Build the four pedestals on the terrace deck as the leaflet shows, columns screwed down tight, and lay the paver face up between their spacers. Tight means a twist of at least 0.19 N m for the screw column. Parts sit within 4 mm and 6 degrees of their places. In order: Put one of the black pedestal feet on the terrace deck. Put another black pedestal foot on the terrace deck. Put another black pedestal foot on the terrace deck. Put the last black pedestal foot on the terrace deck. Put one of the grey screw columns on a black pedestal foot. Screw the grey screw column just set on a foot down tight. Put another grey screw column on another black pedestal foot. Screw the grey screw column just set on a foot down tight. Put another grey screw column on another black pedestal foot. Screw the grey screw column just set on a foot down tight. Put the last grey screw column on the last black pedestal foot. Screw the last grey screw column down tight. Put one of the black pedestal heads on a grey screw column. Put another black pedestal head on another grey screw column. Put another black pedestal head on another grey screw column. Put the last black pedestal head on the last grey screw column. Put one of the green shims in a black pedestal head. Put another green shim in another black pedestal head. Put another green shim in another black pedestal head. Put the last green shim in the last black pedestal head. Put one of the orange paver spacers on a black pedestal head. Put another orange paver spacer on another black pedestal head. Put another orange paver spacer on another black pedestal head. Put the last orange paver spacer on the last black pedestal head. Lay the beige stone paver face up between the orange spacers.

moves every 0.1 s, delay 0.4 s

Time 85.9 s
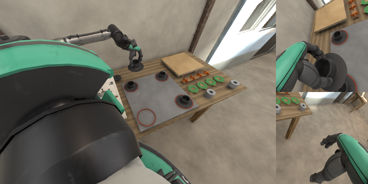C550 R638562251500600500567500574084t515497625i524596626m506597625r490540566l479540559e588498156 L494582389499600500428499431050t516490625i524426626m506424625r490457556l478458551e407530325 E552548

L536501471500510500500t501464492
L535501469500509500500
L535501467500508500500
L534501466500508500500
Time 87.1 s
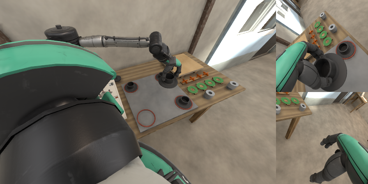C550 R639563252500600500567500574084t515497625i524596626m506597625r490540566l479540559e589498157 L542584351500600501405500469050t515490624i524426626m506424625r490457556l478458551e434531346 E552548

L519501480500504500500
L515500484500504499500
L511500488500503499500e514497502
L507500492500502500500
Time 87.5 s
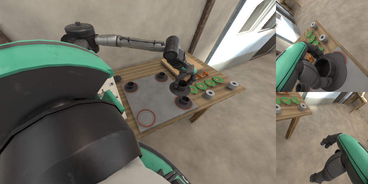C550 R639563251500600500567500574084t515497625i524596626m506597625r490540566l479540559e588498157 L554585337500600500402500479050t515490624i524426626m506424625r490457556l478458551e447530350 E552548

L505499496
hold
L500499499
hold
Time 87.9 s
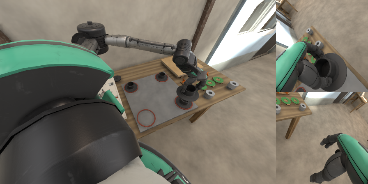C550 R639563251500600500567500574084t515497625i524596626m506597625r490540566l479540559e589498157 L561585330500600500401500484050t515490624i524426626m506424625r490457556l478458551e456530352 E552548

hold
hold
B500498504
B501494511
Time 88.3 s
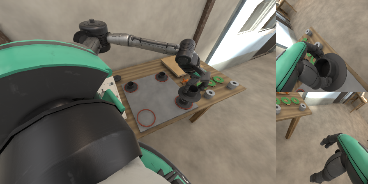C550 R639563251500600500567500574084t515497625i524596626m506597625r490540566l479540559e588498157 L562585329500600500401500485050t515490624i524426626m506424625r490457556l478458551e457529352 E552548

B503490519
B504486527
B504482534
B505478542
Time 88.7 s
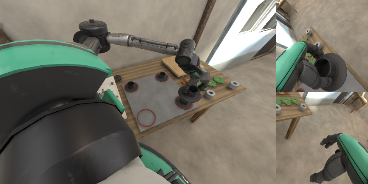C550 R639563251500600500567500574084t515497625i524596626m506597625r490540566l479540559e588498156 L562585328500600500401500485050t515490624i524426626m506424625r490457556l478458551e458529352 E552548

B507475549
B508472556
B509469562
B510465567
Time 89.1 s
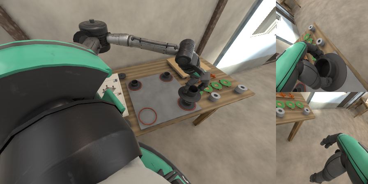C550 R639563251500600500567500574084t515497625i524596626m506597625r490540566l479540559e586498156 L562585328500600500401500485050t515490624i524426626m506424625r490457556l478458551e458529353 E552548

L501500500 B510463571
B511461576
B512460579
B512458582
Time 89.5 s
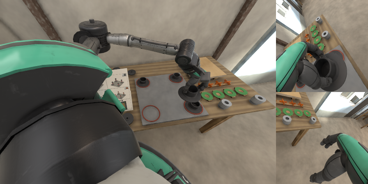C550 R639563251500600500567500574084t515497625i524596626m506597625r490540566l479540559e585498156 L562585329500600500401500485050t515490624i524426625m506424625r490457556l478458551e459529354 E552548

B513458583
B513457585
B513457585
B512457584
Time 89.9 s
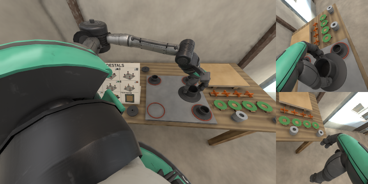C550 R639563251500600500567500574084t515497625i524596626m506597625r490540566l479540559e585498156 L562585329500600500401500485050t515490624i524426625m506424625r490457556l478458551e460529355 E552548

B513458582
B512459580
B512460578
B511462574
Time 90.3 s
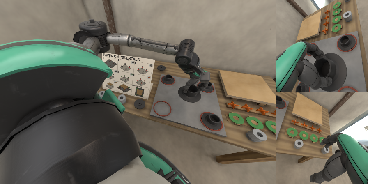C550 R639563251500600500567500574084t515497625i524596626m506597625r490540566l479540559e584498156 L562585329500600500401500485050t515490624i524426625m506424625r490457556l478458551e459529355 E552548

B510464569
B509467564
B508470559
B507474552
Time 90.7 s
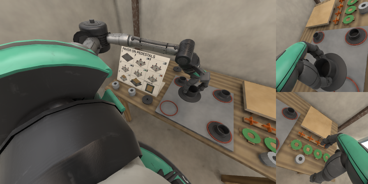C550 R639563251500600500567500574084t515497625i524596626m506597625r490540566l479540559e585498156 L562585329500600500401500485050t515490624i524426625m506424625r490457556l478458551e459529355 E552548

B506477546
B505480539
B504484531
B503488523
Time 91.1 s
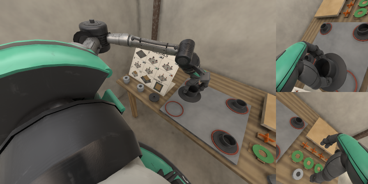C550 R639563251500600500567500574084t515497625i524596626m506597625r490540566l479540559e586498156 L562585329500600500401500485050t515490624i524426625m506424625r490457556l478458551e458529354 E552548

B502492515
B501496507
hold
hold
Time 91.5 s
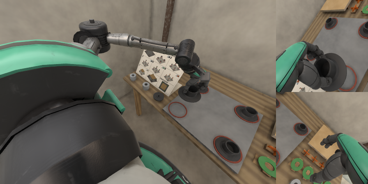C550 R639563251500600500567500574084t515497625i524596626m506597625r490540566l479540559e587498157 L562585329500600500401500485049t515490624i524426625m506424625r490457556l478458551e458529353 E552548

hold
hold
E499500
E487499
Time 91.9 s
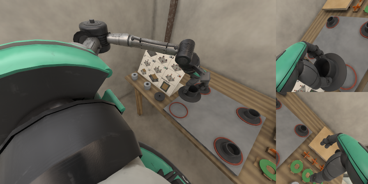C550 R639563251500600500567500574084t515497625i524596626m506597625r490540566l479540559e588498157 L562585329500600500401500485049t515490624i524426625m506424625r490457556l478458551e457529352 E552548

E461497
E427496
E395494
E374493
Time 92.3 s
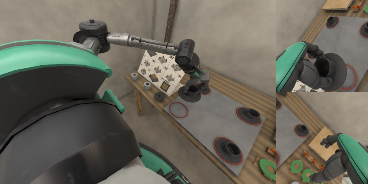C550 R639563252500600500567500574084t515497625i524596626m506597625r490540566l479540559e589498157 L562585329500600500401500485049t515490624i524426625m506424625r490457556l478458551e457529352 E552548

E367492
E375493
E398494
Lt504464493 E432496
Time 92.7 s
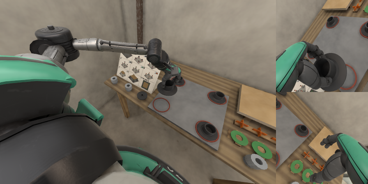C550 R627563294500600500541500591084t515497625i524596626m506597625r490540566l479540559e608498188 L530585344500600500411500455049t515490624i524426625m506424625r490457556l478458551e423529334 E534547

hold
hold
hold
hold
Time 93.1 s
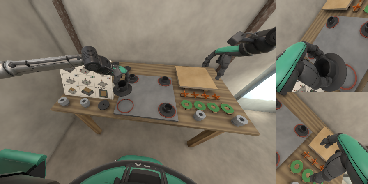C549 R581563349500600500491500600084t515497625i524596626m506597625r490540566l479540559e617499248 L473586345500600500444500417049t515490624i524426625m506424625r490457556l478458551e384530284 E505545

hold
hold
L500502500t502464492
L500505500
L499510501500501500500
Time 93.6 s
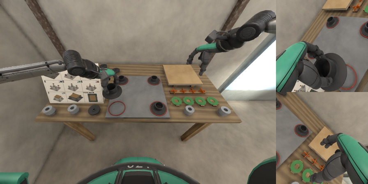C548 R571563355500600500483500599084t515497625i524596626m506597625r490540566l479540559e615499258 L464586343500600500451500413050t516490625i524426625m506425625r490457556l478458551e380530274 E500545

L498516501
L497523501500502500500
L498528502500502500500
L497533503500503500500
L497535503500503500500
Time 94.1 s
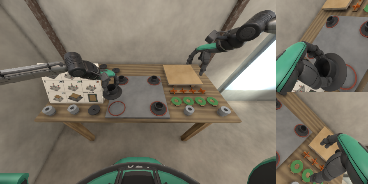C548 R571563355500600500483500599084t515497625i524596626m506597625r490540566l479540559e615499258 L463588343500600500451500413049t516490625i524426625m506425625r490457556l478458551e380531274 E500545

L497536503500503500500
L498536503501502500500e505509506
L499536503501501500500
L500535503500501500500
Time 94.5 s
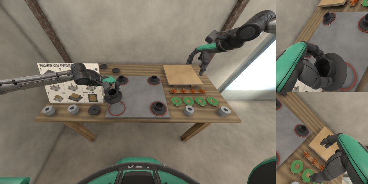C548 R571563355500600500483500599084t515497625i524596626m506597625r490540566l479540559e615499258 L462600344500600500448500415049t516490625i524426625m506425625r490457556l478458551e381535275 E500545

L499533502500501500500
L499529501
L499523501t501464492i499517496
L499518501
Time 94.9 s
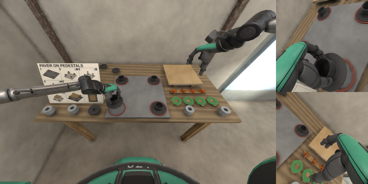C548 R571563355500600500483500599084t515497625i524596626m506597625r490540566l479540559e615499257 L462615345500600500445500416049t516490625i524426625m506425625r490457556l478458551e383539277 E500545

L499512501
L500507501
hold
L500500500
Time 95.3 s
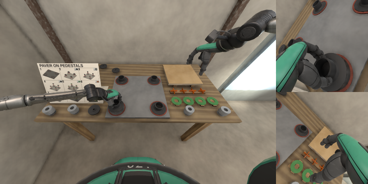C548 R571563355500600500483500599084t515497625i524596626m506597625r490540566l479540559e615499257 L461628346500600500444500417049t516490625i524426625m506425625r490457556l478458551e386545279 E500545

hold
hold
L500500499
L500501498
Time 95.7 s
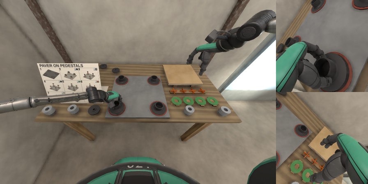C548 R571563355500600500483500599084t515497625i524596626m506597625r490540566l479540559e615499257 L461632347500600500444500417049t515490624i525427626m506424625r490457556l478458551e387546280 E500545

L500503498
L501504498
L501505498t504465493i497517496
L500505499
L500504500
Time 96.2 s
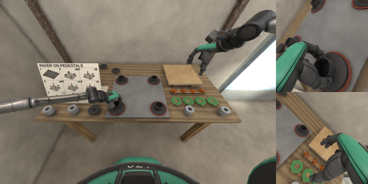C548 R571563355500600500483500599084t515497625i524596626m506597625r490540566l479540559e615499257 L461633346500600500444500417049t515490624i525427626m506424625r490457556l478458551e387547280 E500545

L500503500
hold
hold
hold
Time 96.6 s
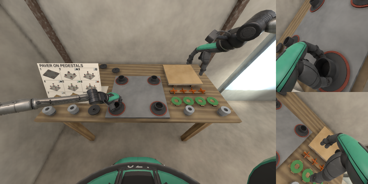C548 R571563355500600500483500599084t515497625i524596626m506597625r490540566l479540559e615499257 L461635346500600500444500417049t516490625i524426626m506425625r490457556l478458551e387548280 E500545

Lt501481498i499509498m500508498
Lt500499500i500500501m500501500
Lt500501500i500499500m500499500
Lt500501500i500498500m500498500
Lt500501500i500498499m500498500
Lt500502500i500497500m500497500
Lt500506500i500490500m500491500r500502503l501502502
Lt500508500i500485500m500487500r500503504l501503503
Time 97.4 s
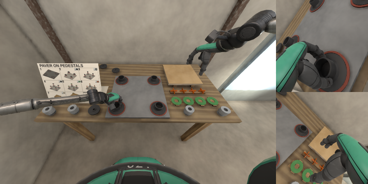C548 R571563355500600500483500599084t515497625i524596626m506597625r490540566l479540559e615499258 L461635346500600500444500417053t516493625i524425626m506423625r490457556l478458551e387548280 E500545

Lt500510500i499483500m500485500r500502507l501502505
Lt499505500
Lr500500504l500500503
hold
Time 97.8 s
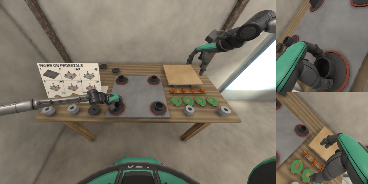C548 R571563355500600500483500599084t515497625i524596626m506597625r490540566l479540559e615499257 L461635346500600500444500417064t516497625i524418626m506416625r490458558l478460552e387548280 E500545

Lr500500502l500500502
Lr500500502
Ll500500502
hold
hold
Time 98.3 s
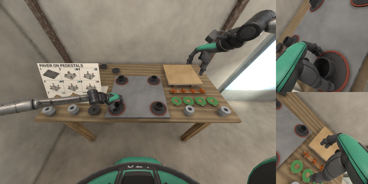C548 R571563355500600500483500599084t515497625i524596626m506597625r490540566l479540559e615499257 L461635346500600500444500417084t515503625i523404626m506404625r490460565l479461558e387548280 E500545

L500497499
L501493499
L501487500
L500481500
L499475499e494486497
L497471498
L489471497500498500500
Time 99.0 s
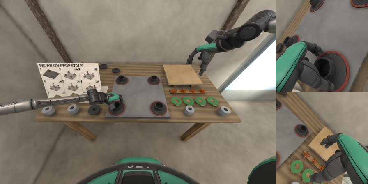C548 R571563355500600500483500599084t515497625i524596626m506597625r490540566l479540559e615499257 L461634345500600500444500417084t515503625i523404626m506404625r490460566l478461560e387548280 E500545

L479475497500495500500
L468484495500493500500
L459492493499491500500
L455496492499490500500
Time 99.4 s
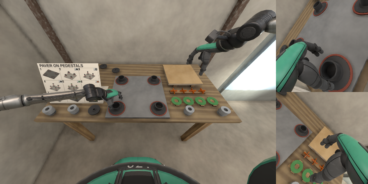C548 R571563355500600500483500599084t515497625i524596626m506597625r490540566l479540559e615499257 L461624345500600500444500417084t515503625i523404626m506404625r490460566l478461560e384543278 E500545

L455496491500490500500
L455496492500490500500
L455495493500490500500
L455495493500490500500
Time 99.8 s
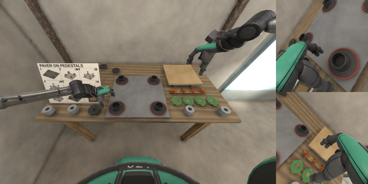C548 R571563355500600500483500599084t515497625i524596626m506597625r490540566l479540559e615499257 L448617343500600500453500412084t515503625i523404626m506404625r490460566l478461560e377539268 E500545

L455496493499491500500
L454497493499491500500
L455497493500490500500
L455498495500490501500
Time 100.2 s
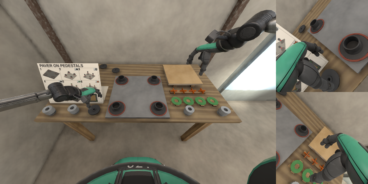C548 R571563355500600500483500599084t515497625i524596626m506597625r490540566l479540559e615499258 L429615340500600500467501406084t515503625i523404626m506404625r490460566l478461560e372536254 E500545

L454499497500490501500
L454500499500490500500
L454501500500490500500
L455501501500490500500
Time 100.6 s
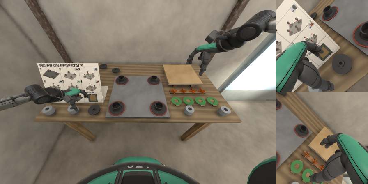C548 R571563355500600500483500599084t515497625i524596626m506597625r490540566l479540559e615499257 L409613337501600500480500402084t515503625i523404626m506404625r490460566l478461560e370533243 E500545

L455501501500490500500
L455500501500490501500
L454501502500490501500
L454502502500491500500
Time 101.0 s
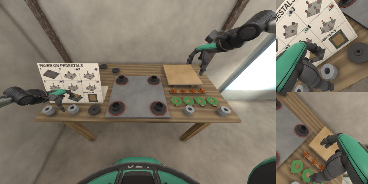C548 R571563355500600500483500599084t515497625i524596626m506597625r490540566l479540559e615499258 L390613337500600500495500400084t515503625i523404626m506404625r490460566l478461560e369531237 E500545

L454503502500491500500
L454503503500490501500
L457505503500490501500
L466510503500493501500
